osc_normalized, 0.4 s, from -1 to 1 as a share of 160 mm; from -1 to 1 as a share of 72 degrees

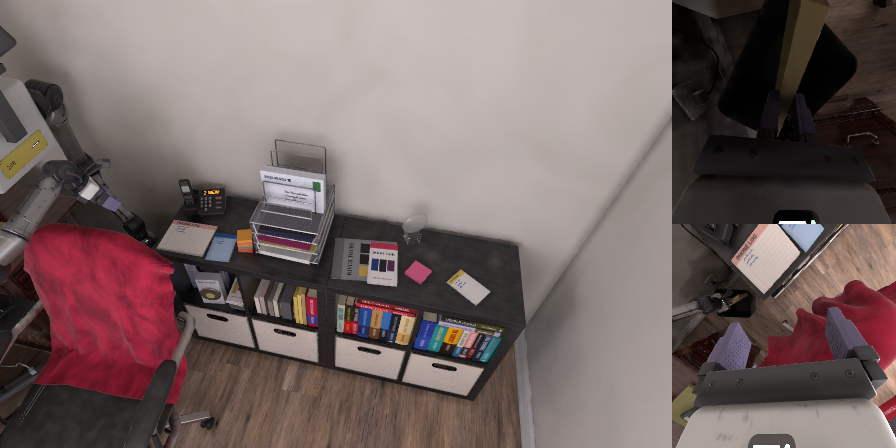R 460 -105 1118, 38 32 -87, 80 -58 14, 94. L 264 149 477, 23 -9 -97, -37 -93 0, 15. Base. Camera 1386 -952 2090, -12 67 -73, 98 19 1

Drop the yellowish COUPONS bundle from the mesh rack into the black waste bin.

[0.000, 0.000, 0.000, 0.000, 0.000, 0.000, -1.00, -0.003, 0.001, -0.313, 0.000, 0.000, 0.000, 1.00, 0.000, 0.000, 0.000]
